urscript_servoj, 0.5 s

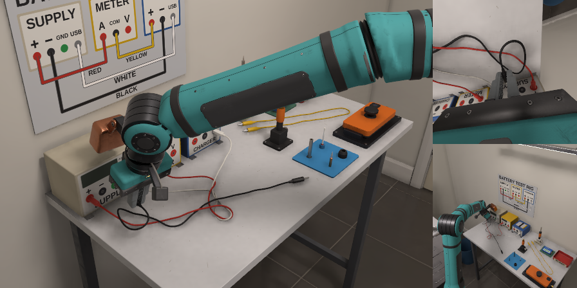R joints -17 12 103 -17 52 49, 784 162 52, 30 -15 -94, 40 92 -1, 10. Camera 320 771 658, 36 -77 -53, -90 -43 1
servoj([-0.2888, 0.2018, 1.7988, -0.2947, 0.8990, 0.8522])
rq_move(232)

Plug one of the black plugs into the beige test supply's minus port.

servoj([-0.2747, 0.2587, 1.7273, -0.2426, 0.8662, 0.7022])
rq_move(255)
